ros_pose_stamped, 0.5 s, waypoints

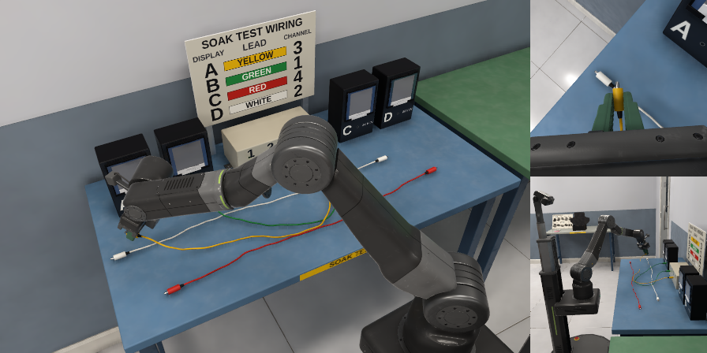R 585 513 80, 33 31 -89, 67 -74 0, 13. Base. Camera -248 545 881, 69 -33 -65, -47 -88 -5
pose: {position: {x: 0.5855, y: 0.5131, z: 0.0802}, orientation: {x: -0.908, y: -0.349, z: -0.217, w: 0.086}}
gripper: {position: 0.0126}
base: {forward: 0.0000, left: 0.0000, turn_left: 0.000}

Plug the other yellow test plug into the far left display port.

pose: {position: {x: 0.6395, y: 0.4782, z: 0.0625}, orientation: {x: -0.970, y: -0.069, z: -0.232, w: 0.018}}
gripper: {position: 0.0002}
base: {forward: 0.0002, left: 0.0000, turn_left: 0.000}
